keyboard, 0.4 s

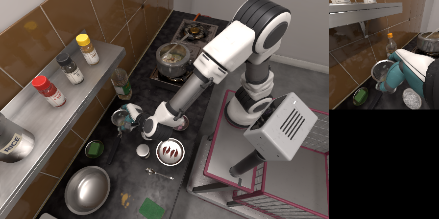R -195 629 330, -69 73 -5, -9 -2 100, 54, tips 16 10 124, 21 78 125, 4 81 125, -12 79 121. Camera 869, -2 86 52, 100 3 0

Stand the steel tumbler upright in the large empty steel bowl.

> a52 f23 s78 q7 x14
